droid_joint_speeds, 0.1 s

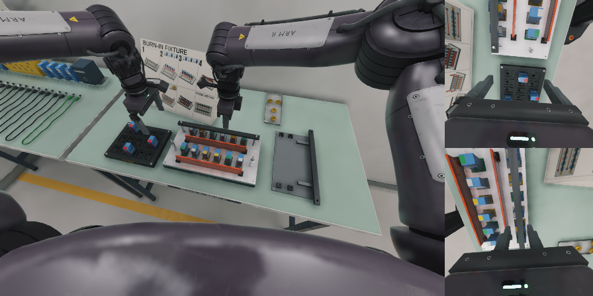R joints 113 0 -120 74 -67 30 84, 535 17 155, 0 0 -100, 99 -17 0, 34. L joints 127 45 -133 97 -72 24 38, 508 284 178, 0 -1 -100, -99 16 0, 110. Torso joints 756. Base. Camera 126 7 603, 54 4 -84, 7 -100 0

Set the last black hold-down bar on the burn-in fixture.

[0.17, 0.36, -0.11, 0.49, 0.14, -0.06, 0.32, 0.69, 0.00, 0.01, 0.00, 0.00, 0.00, 0.00, -0.01, 0.00, 0.001, 0.000, 0.000, 0.00]
